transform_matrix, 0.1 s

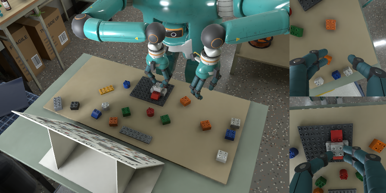R 407 33 81, 0 0 -100, 8 100 0, 21, tips 0 -18 145, 12 19 147, -12 20 146. L 441 230 127, 0 0 -100, -82 57 0, 44, tips 0 31 146, 12 -30 147, -12 -30 147. Base. Camera 1056 305 784, -59 -31 -75, -38 92 -8
right matrix: -0.997 0.077 -0.003 0.407 0.077 0.997 0.000 0.033 0.003 0.000 -1.000 0.081; gripper: 0.021; thumb: 0.000 -0.018 0.145; index: 0.012 0.019 0.147; middle: -0.012 0.020 0.146
left matrix: -0.569 -0.822 -0.001 0.441 -0.822 0.569 -0.003 0.230 0.003 -0.001 -1.000 0.127; gripper: 0.044; thumb: 0.000 0.031 0.146; index: 0.012 -0.030 0.147; middle: -0.012 -0.030 0.147
base: 0.000 0.000 0.000

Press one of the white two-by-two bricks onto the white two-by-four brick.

right matrix: -0.997 0.077 -0.004 0.406 0.077 0.997 0.000 0.033 0.004 0.000 -1.000 0.081; gripper: 0.012; thumb: 0.000 -0.013 0.145; index: 0.012 0.014 0.147; middle: -0.012 0.016 0.146
left matrix: -0.570 -0.822 -0.001 0.441 -0.822 0.570 -0.003 0.229 0.003 0.000 -1.000 0.127
